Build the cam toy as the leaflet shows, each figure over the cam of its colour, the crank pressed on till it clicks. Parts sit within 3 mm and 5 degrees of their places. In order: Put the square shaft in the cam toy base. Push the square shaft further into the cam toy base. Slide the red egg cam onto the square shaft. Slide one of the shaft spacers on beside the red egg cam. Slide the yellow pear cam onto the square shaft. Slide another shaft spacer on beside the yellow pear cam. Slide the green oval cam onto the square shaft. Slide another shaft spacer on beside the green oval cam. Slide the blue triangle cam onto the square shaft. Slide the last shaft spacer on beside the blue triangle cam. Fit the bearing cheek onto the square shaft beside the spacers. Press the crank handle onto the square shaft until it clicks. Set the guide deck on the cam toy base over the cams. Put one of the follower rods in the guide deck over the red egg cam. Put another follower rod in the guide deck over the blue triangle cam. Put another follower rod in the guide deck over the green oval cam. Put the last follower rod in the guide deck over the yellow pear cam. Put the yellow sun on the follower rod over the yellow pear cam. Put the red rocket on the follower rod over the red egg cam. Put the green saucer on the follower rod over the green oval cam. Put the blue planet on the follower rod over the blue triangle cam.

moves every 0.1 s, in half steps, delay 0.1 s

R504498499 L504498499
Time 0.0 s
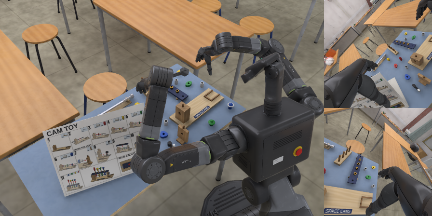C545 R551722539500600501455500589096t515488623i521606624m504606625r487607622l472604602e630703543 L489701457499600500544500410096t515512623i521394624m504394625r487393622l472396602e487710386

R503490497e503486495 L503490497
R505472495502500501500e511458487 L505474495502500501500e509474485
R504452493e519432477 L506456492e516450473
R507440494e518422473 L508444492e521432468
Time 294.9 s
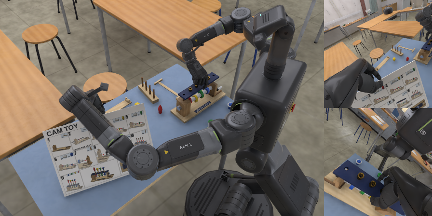C545 R545748533501600500568499426030t515515624i515577625m507545562r490543556l478541551e595679573 L439707448532594511530500405000t515462625i516445626m506457574r490460566l479461559e484684372

hold
R501506498
R501514498500502502500
R501512498
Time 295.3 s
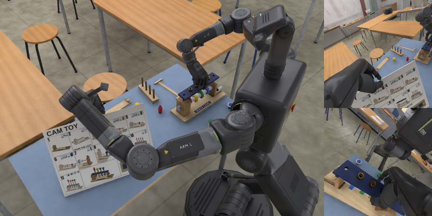C545 R545748533501600500568499426030t515515624i515577625m507545562r490543556l478541551e595679573 L439707448532594511530501405000t515462625i516445626m506457574r490460566l479461559e484684372

hold
hold
hold
R502500501500500502500i501486498
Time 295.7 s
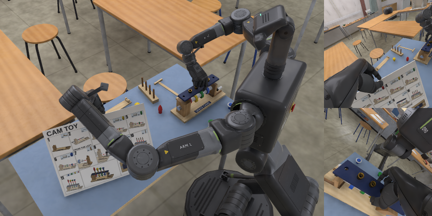C545 R545750533501600501567500426030t515515624i515577625m507545562r490543556l478541551e595680573 L439707448532594511530501405000t515462625i516445626m506457574r490460566l479461559e484684372

R501502504
R500504502
hold
R504502499t501514498i502487498
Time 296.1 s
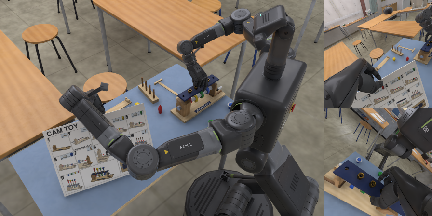C545 R545751533500600501567500426030t515515624i515577625m507545562r490543556l478541551e595680573 L439707448532594511530501405000t515462625i516445626m506457574r490460566l479461559e484684372

hold
R504500501t501513498
R502500501t501514498
R503502503t501515498i501486498
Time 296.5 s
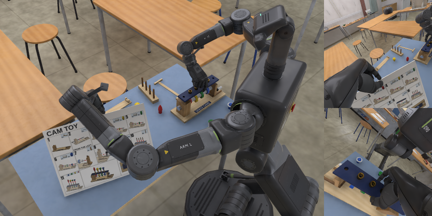C545 R545751533500600501567501426031t515515624i515577625m507545562r490543556l478541551e595680573 L439707448532594511530501405000t515462625i516445626m506457574r490460566l479461559e484684372

R500502502t501516498i501485498
R500500500
R500500498t501515498
R501500498t501513498i501485498
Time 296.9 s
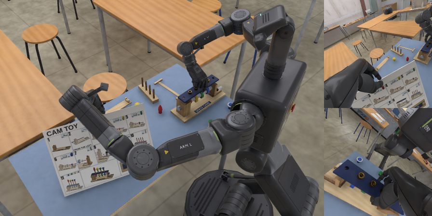C545 R545752534500600501567500426030t515516624i515578626m507545562r490543556l478541551e595681573 L439707448532594511530501405000t515462625i516445626m506457574r490460566l479461559e484684372

R504502499t501512498i501486498
R502508500i501487498
R502514501t500511499i501488498
R502516501
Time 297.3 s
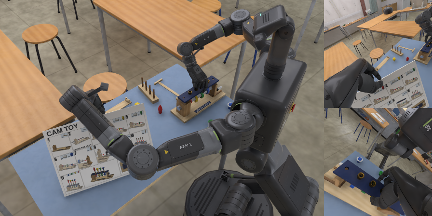C545 R545753533500600501567500426030t515516624i515578626m507545562r490543556l478541551e595681573 L439707448532594511530500405000t515462625i516445626m506457574r490460566l479461559e484684372

R502512501
R502506501t501513498i501487498
R502502501500500502500
hold
